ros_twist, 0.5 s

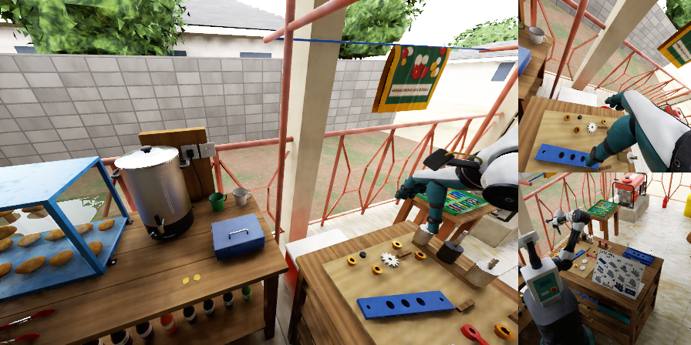R 476 -327 1159, 0 0 -100, 100 0 0, 96, tips 15 -12 123, 21 106 124, 4 106 125, -13 107 122, -28 104 102. Base. Head 7 26. Camera 111 6 1446, 87 11 -49, 12 -99 -1

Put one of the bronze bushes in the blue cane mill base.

twist: {linear: {x: 0.000, y: 0.000, z: 0.000}, angular: {x: 0.00, y: 0.00, z: 0.00}}
gripper: {position: 0.096}
thumb: {thumb_x: 0.000, thumb_y: 0.000, thumb_z: 0.000}
index: {index_x: 0.000, index_y: 0.000, index_z: 0.000}
middle: {middle_x: 0.000, middle_y: 0.000, middle_z: 0.000}
ring: {ring_x: 0.000, ring_y: 0.000, ring_z: 0.000}
little: {little_x: 0.000, little_y: 0.000, little_z: 0.000}
cmd_vel: {linear: {x: 0.016, y: -0.009}, angular: {z: 0.174}}
head: {pan: 0.00, tilt: 0.00}
